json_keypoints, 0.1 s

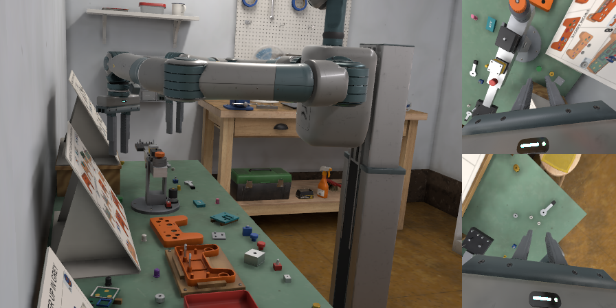R 543 -350 161, -1 0 -100, -73 -69 0, 36. L 695 41 164, -1 1 -100, 65 76 0, 34. Base. Camera 479 1505 503, -8 -97 -22, -100 7 6
{"right": {"points": [543.2, -350.4, 280.6, 562.8, -330.7, 160.6, 522.3, -368.9, 160.6]}, "left": {"points": [695.5, 40.0, 283.8, 712.3, 61.2, 163.8, 677.1, 20.4, 163.7]}, "base": [0.0, 0.0, 0.000]}

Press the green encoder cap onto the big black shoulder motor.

{"right": {"points": [542.5, -351.5, 217.7, 562.7, -332.6, 97.7, 522.0, -370.5, 97.8]}, "left": {"points": [695.3, 41.4, 217.8, 710.9, 63.6, 97.9, 680.2, 19.3, 97.8]}, "base": [0.1, 0.0, 0.000]}
